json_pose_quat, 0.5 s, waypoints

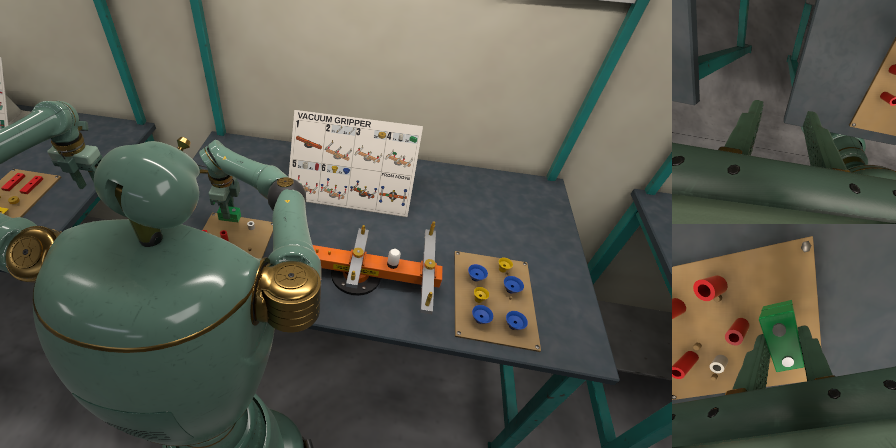R 520 87 83, 1 0 -100, 100 3 1, 31. L 391 403 242, 0 0 -100, -1 -100 0, 45. Base. Camera -360 -377 1019, 69 10 -72, 17 -99 3
{"right": {"position": [0.520, 0.087, 0.083], "rotation": [0.003, 0.696, 0.718, 0.002], "gripper": 0.031}, "left": {"position": [0.391, 0.403, 0.242], "rotation": [0.002, 1.000, -0.006, 0.001], "gripper": 0.045}, "base": [0.000, 0.000, 0.000]}

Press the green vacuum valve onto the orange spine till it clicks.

{"right": {"position": [0.490, -0.002, 0.146], "rotation": [-0.001, 0.701, 0.713, -0.001], "gripper": 0.021}, "left": {"position": [0.391, 0.402, 0.242], "rotation": [0.001, 1.000, -0.006, 0.002]}}
